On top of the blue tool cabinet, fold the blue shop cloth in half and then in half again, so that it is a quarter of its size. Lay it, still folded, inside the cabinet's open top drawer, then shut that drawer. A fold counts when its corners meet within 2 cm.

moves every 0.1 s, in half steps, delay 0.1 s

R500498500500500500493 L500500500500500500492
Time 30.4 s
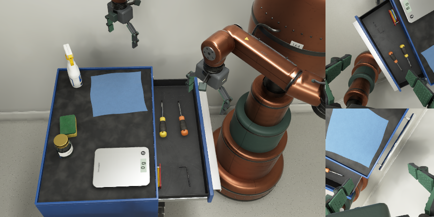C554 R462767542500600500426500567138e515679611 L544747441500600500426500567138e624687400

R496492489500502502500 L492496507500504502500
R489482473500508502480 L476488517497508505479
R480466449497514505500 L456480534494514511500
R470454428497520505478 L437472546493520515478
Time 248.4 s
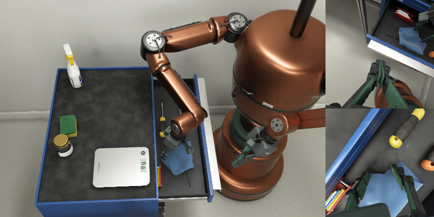C554 R514835439483598512556499583065e496751513 L579800407457590490477500597000e676686397

R500504500500500500500
hold
hold
hold
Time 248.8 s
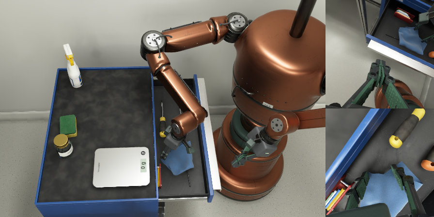C554 R514835439483598512556500583065e495751514 L579800407457590490477500597000e676686397

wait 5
R500504502500500500497
R502504502
R501504504500502500490
R503504507500504500500
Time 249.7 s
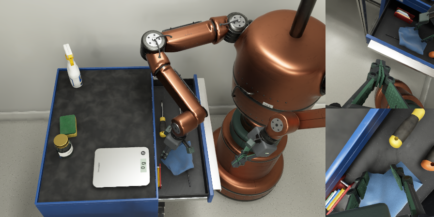C554 R514835439483598512556500583062e495751514 L579800407457590490477500597000e676686397

R504504509500506500490
R504504509500508500500
R504504509498508502497
R504500509493504505500
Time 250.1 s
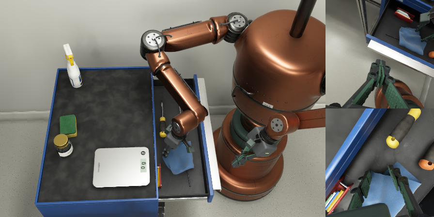C554 R515834440483598512559500581049e495751514 L579800407457590490477500597000e676686397

R506498509488502510490
R508496510485496511500
R510496510488492510490
R510498510491488506490
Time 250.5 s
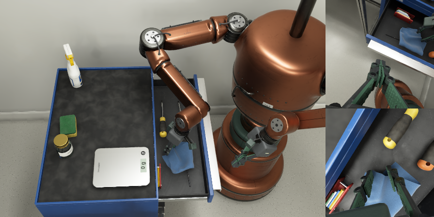C554 R516834442479597506559508580037e494751517 L579800407457590490477500597000e676686397

R508500510495486503500
R507502506505486497500
R502504502512492492497
R500506498516496491490
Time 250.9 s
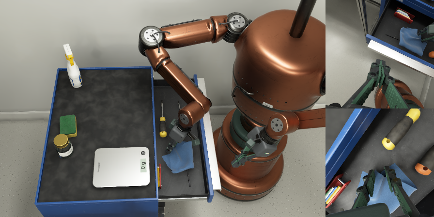C554 R517834443477597503553510585028e493751520 L578800407457590490477500597000e676686397

R498504498514498493505
R500504498509498494506
R500502500
hold
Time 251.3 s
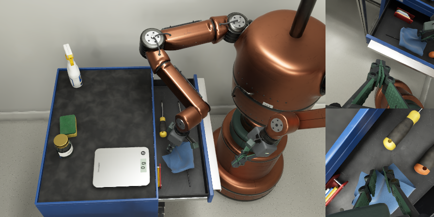C554 R517834443482598510552501586025e494751517 L578800407457590490477500597000e676686397

hold
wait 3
R500504500502500498503
R500504500504498499503
R500504500504496499505
